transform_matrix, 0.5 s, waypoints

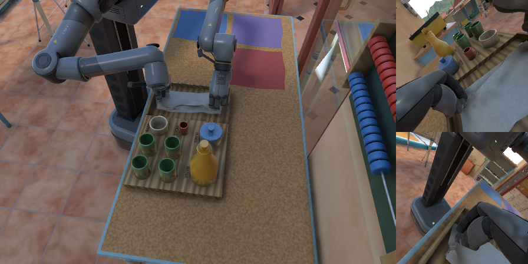R 313 -317 35, 0 -3 -100, -38 92 -3, 5, tips 17 36 124, 24 58 125, 6 58 125, -13 40 67. L 523 -272 38, -1 2 -100, -26 97 2, 0, tips 17 -45 121, 24 -56 123, 6 -52 122, -13 -40 64. Base. Camera 736 -952 836, -22 54 -81, 92 39 0
right matrix: -0.924 -0.382 -0.001 0.313 -0.382 0.924 -0.032 -0.317 0.013 -0.029 -0.999 0.035; gripper: 0.005; thumb: 0.017 0.036 0.124; index: 0.024 0.058 0.125; middle: 0.006 0.058 0.125; ring: -0.013 0.040 0.067
left matrix: -0.965 -0.261 -0.007 0.523 -0.261 0.965 0.021 -0.272 0.002 0.022 -1.000 0.038; gripper: 0.000; thumb: 0.017 -0.045 0.121; index: 0.024 -0.056 0.123; middle: 0.006 -0.052 0.122; ring: -0.013 -0.040 0.064
base: 0.000 0.000 0.000

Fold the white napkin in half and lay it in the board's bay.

right matrix: -0.924 -0.382 -0.001 0.313 -0.382 0.924 -0.033 -0.316 0.013 -0.030 -0.999 0.027; index: 0.025 0.057 0.125; middle: 0.006 0.057 0.125
left matrix: -0.966 -0.260 -0.007 0.523 -0.260 0.965 0.020 -0.272 0.001 0.021 -1.000 0.028; gripper: 0.004; thumb: 0.017 -0.037 0.123; index: 0.024 -0.057 0.124; middle: 0.006 -0.057 0.124; ring: -0.013 -0.040 0.067
